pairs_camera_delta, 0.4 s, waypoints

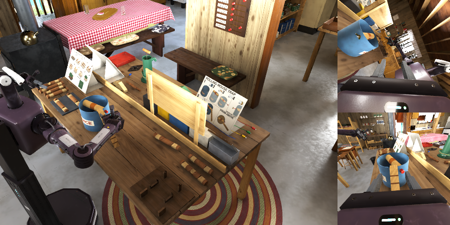R -420 5 1743, -54 -29 79, 83 -37 43, 64. L -918 -197 1894, 86 31 -40, -25 -42 -87, 45. Base. Camera 1339, -1 -78 -63

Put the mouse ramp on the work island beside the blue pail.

R: position x=+1 y=-1 z=-1 rotation rx=+0.0 ry=-0.1 rz=+0.0 | L: position x=+0 y=+0 z=+1
